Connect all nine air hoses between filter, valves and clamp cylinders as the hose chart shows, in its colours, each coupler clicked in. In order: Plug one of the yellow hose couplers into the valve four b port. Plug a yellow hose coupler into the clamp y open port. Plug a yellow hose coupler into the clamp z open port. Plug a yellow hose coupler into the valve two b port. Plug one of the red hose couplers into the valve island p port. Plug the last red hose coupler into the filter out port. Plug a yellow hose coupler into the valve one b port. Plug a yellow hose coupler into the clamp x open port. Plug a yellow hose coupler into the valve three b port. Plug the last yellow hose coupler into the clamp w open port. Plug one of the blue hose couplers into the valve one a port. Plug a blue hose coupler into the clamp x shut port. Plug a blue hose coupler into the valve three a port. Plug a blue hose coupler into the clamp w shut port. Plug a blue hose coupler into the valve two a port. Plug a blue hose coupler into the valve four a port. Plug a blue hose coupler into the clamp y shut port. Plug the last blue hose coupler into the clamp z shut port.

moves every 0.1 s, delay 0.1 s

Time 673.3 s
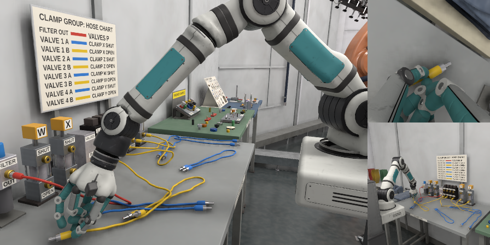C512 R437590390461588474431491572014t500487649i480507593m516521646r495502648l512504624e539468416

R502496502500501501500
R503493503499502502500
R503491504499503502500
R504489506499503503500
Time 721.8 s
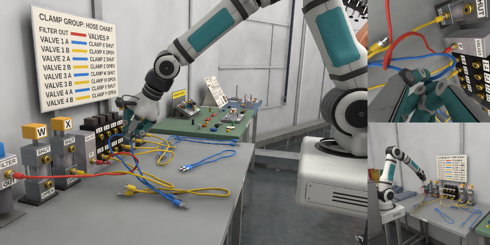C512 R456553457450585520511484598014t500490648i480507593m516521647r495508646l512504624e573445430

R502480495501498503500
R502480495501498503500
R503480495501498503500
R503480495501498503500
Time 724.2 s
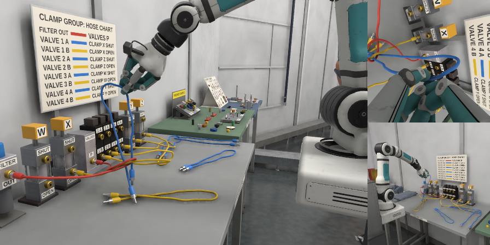C512 R458516448435573520507479598014t500490647i480507593m516521647r495508646l512504624e596440425

R503480499
R503481499500500502500
R502481498501500503500
R502480498501500503500
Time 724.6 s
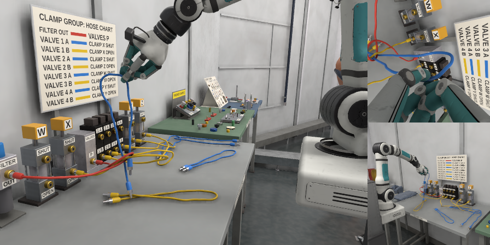C512 R458508448432570521507478597014t500490647i480507593m516521647r495508646l512504624e600439425

R502480498501500503500
R502480499501500503500
R502481498501500503500
R502481498501500504500
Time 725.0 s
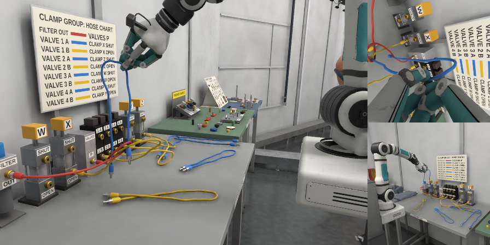C512 R458500447429567522509477597014t500490647i480507593m516521647r495508646l512504624e603439424

R502480499501500504500
R502481499501500503500
R501482499500500503500
R501485500500500502500
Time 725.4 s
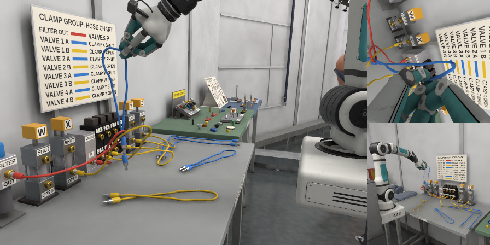C512 R458492445426563523510476597014t500490647i480507593m516521647r495508646l512504624e606439424

R502490500
R502495500500500501500
hold
hold
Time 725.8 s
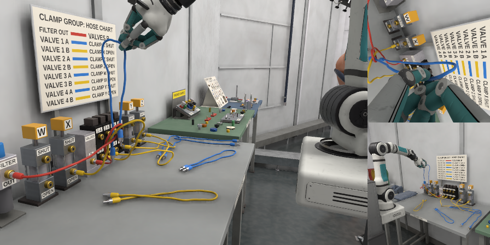C512 R458489445425562523510476597014t500490647i480507593m516521647r495508646l512504624e607439424

hold
hold
hold
hold
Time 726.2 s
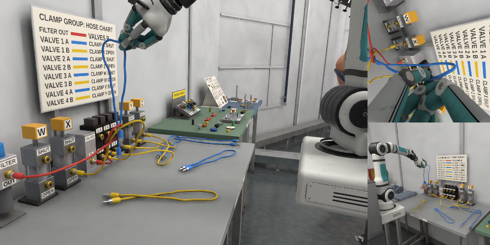C512 R458489445425562523510476597014t500490647i480507593m516521647r495508646l512504624e607439424

hold
hold
hold
hold
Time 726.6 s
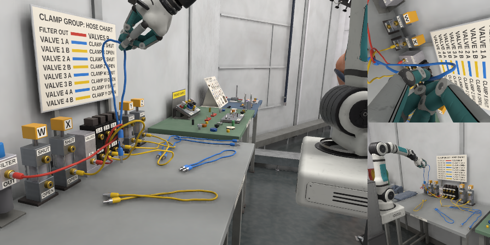C512 R458489445425562523510476597014t500490647i480507593m516521647r495508646l512504624e607439424

hold
hold
hold
hold
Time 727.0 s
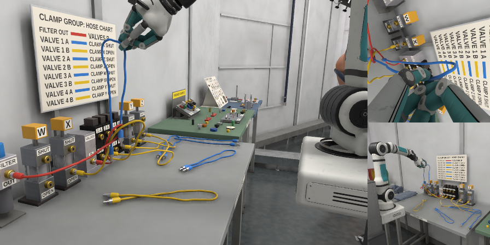C512 R458489445425562523510476597014t500490647i480507593m516521647r495508646l512504624e607439424

hold
hold
hold
hold
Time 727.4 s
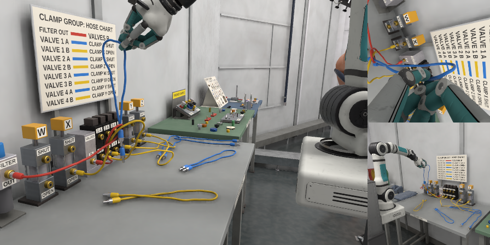C512 R458489445425562523510476597014t500490647i480507593m516521647r495508646l512504624e607439424

hold
hold
hold
hold
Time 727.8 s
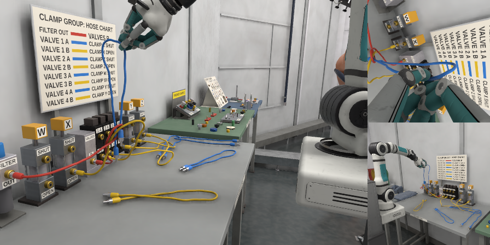C512 R458489445425562523510476597014t500490647i480507593m516521647r495508646l512504624e607439424

hold
hold
hold
hold
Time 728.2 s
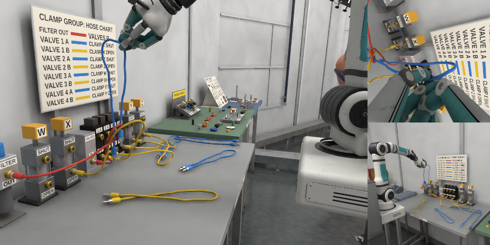C512 R458489445425562523510476597014t500490647i480507593m516521647r495508646l512504624e607439424

hold
hold
hold
hold
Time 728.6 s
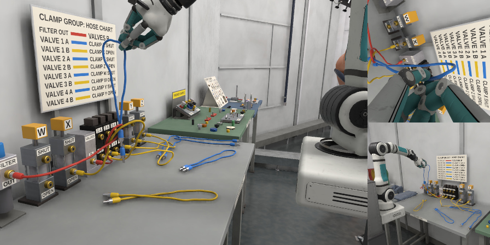C512 R458489445425562523510476597014t500490647i480507593m516521647r495508646l512504624e607439424

hold
hold
hold
hold
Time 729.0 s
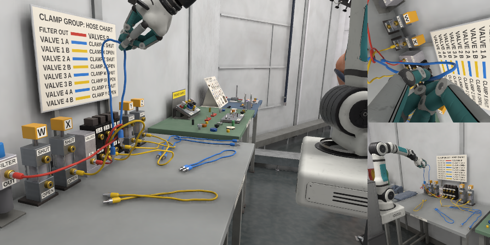C512 R458489445425562523510476597014t500490647i480507593m516521647r495508646l512504624e607439424

hold
hold
hold
hold
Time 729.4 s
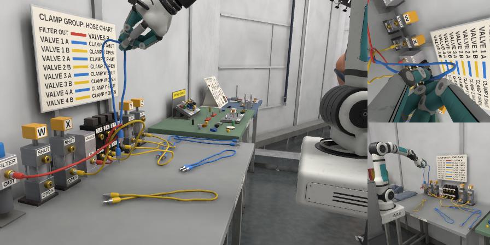C512 R458489445425562523510476597014t500490647i480507593m516521647r495508646l512504624e607439424

hold
hold
hold
hold
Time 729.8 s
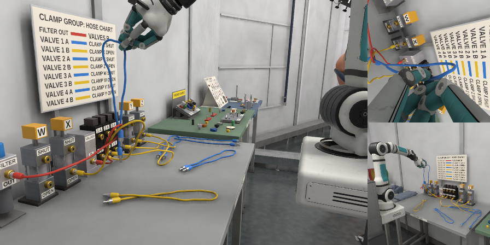C512 R458489445425562523510476597014t500490647i480507593m516521647r495508646l512504624e607439424

hold
hold
hold
hold
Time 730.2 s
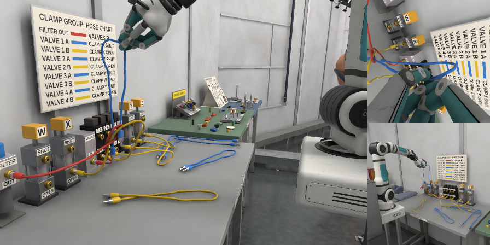C512 R458489445425562523510476597014t500490647i480507593m516521647r495508646l512504624e607439424

hold
hold
hold
hold
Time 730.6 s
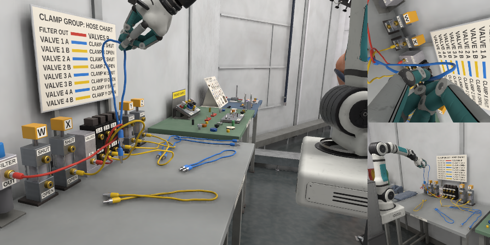C512 R458489445425562523510476597014t500490647i480507593m516521647r495508646l512504624e607439424

hold
hold
hold
hold
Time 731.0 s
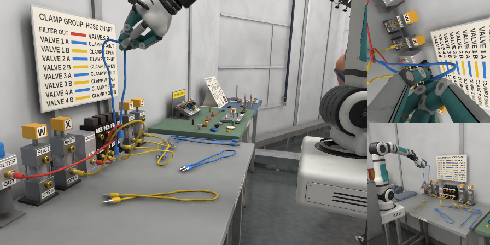C512 R458489445425562523510476597014t500490647i480507593m516521647r495508646l512504624e607439424

hold
hold
hold
hold
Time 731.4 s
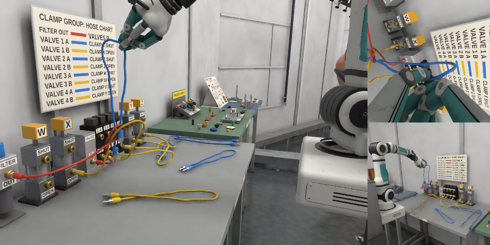C512 R458489445425562523510476597014t500490647i480507593m516521647r495508646l512504624e607439424

hold
hold
hold
hold
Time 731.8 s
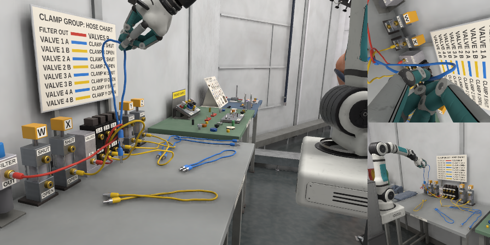C512 R458489445425562523510476597014t500490647i480507593m516521647r495508646l512504624e607439424

hold
hold
hold
hold
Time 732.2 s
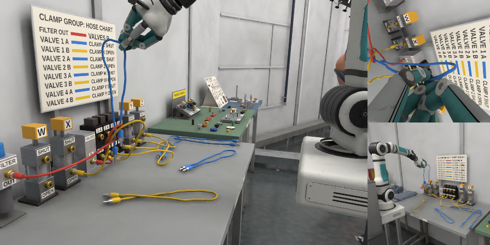C512 R458489445425562523510476597014t500490647i480507593m516521647r495508646l512504624e607439424

hold
hold
hold
hold
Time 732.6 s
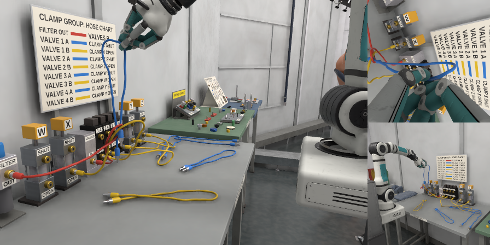C512 R458489445425562523510476597014t500490647i480507593m516521647r495508646l512504624e607439424

hold
hold
hold
hold
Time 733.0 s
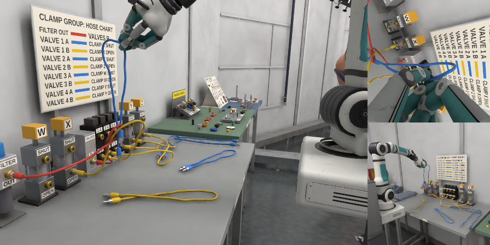C512 R458489445425562523510476597014t500490647i480507593m516521647r495508646l512504624e607439424

hold
hold
hold
hold
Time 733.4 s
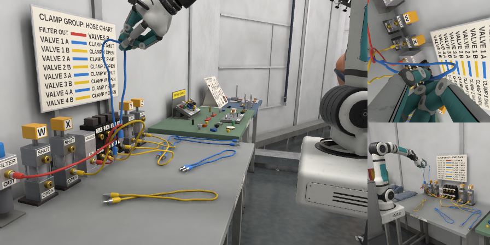C512 R458489445425562523510476597014t500490647i480507593m516521647r495508646l512504624e607439424

hold
hold
hold
hold
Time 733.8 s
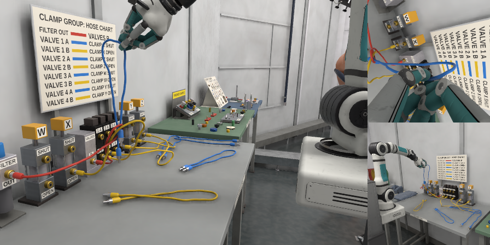C512 R458489445425562523510476597014t500490647i480507593m516521647r495508646l512504624e607439424

hold
hold
hold
hold
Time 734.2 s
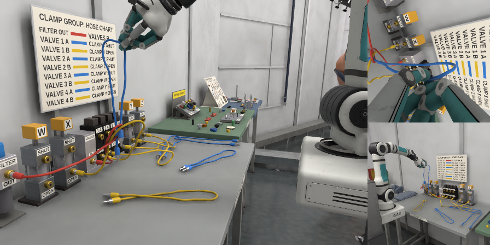C512 R458489445425562523510476597014t500490647i480507593m516521647r495508646l512504624e607439424

hold
hold
hold
hold
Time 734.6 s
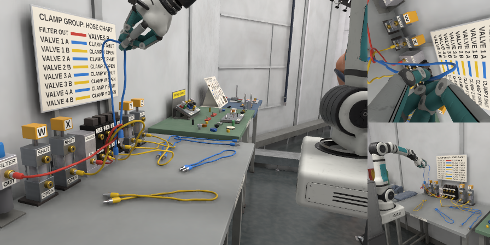C512 R458489445425562523510476597014t500490647i480507593m516521647r495508646l512504624e607439424

hold
hold
hold
hold
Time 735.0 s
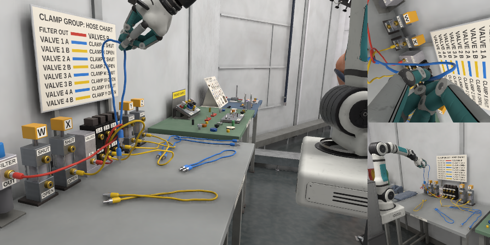C512 R458489445425562523510476597014t500490647i480507593m516521647r495508646l512504624e607439424

hold
hold
hold
hold
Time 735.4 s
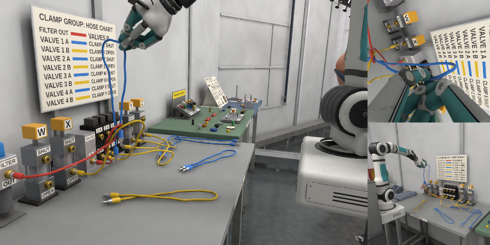C512 R458489445425562523510476597014t500490647i480507593m516521647r495508646l512504624e607439424

R501497501
R502495500
R502492500501500501500
R502490499
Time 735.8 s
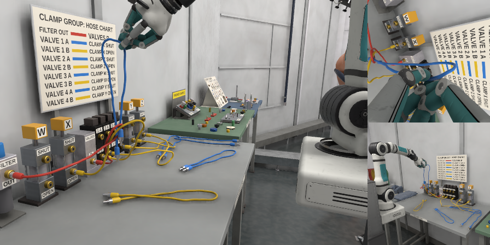C512 R458488445425561523510476597014t500490647i480507593m516521647r495508646l512504624e607439424

R502490499500500502500
R502490500
R502490500
R502490500501500501500
